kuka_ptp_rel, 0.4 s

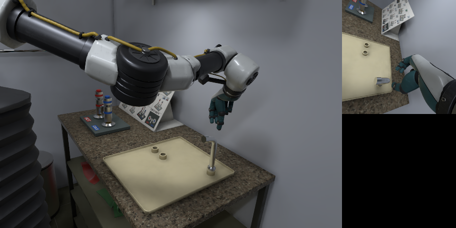R joints 13 68 69 92 -69 -49, 416 -614 205, 0 0 -100, 90 44 0, 38, tips 15 20 125, 24 73 126, 6 73 125, -10 40 66, -21 39 59. Torso joints 460. Base. Camera -344 -701 512, 89 30 -36, 33 -94 5

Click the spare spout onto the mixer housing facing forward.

PTP_REL {A1 0.66, A2 -0.56, A3 -1.24, A4 -0.14, A5 -0.28, A6 -0.95}
